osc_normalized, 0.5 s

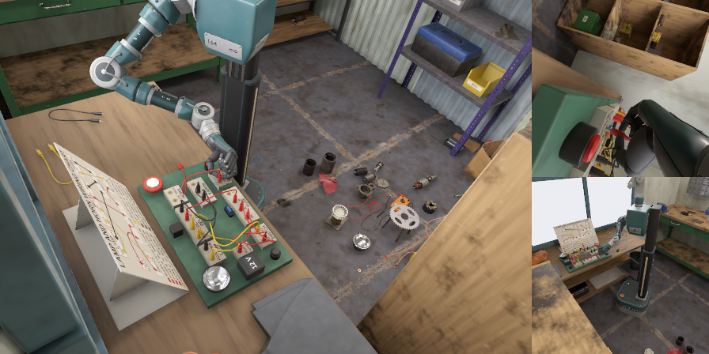R 378 177 848, 89 25 -39, -28 96 0, 0, tips 18 36 106, 19 56 108, 6 43 64, -10 41 57, -22 41 52. Base. Camera 1112 546 1791, -64 -19 -74, -43 89 14

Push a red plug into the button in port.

[-0.017, -0.010, -0.008, 0.000, 0.000, 0.000, 1.00, 0.000, 0.000, 0.000, 0.000, 0.000, 0.000, 0.000, 0.006, -0.003, 0.001, 0.006, -0.008, -0.002, 0.006, -0.004, 0.000, 0.000, 0.000]
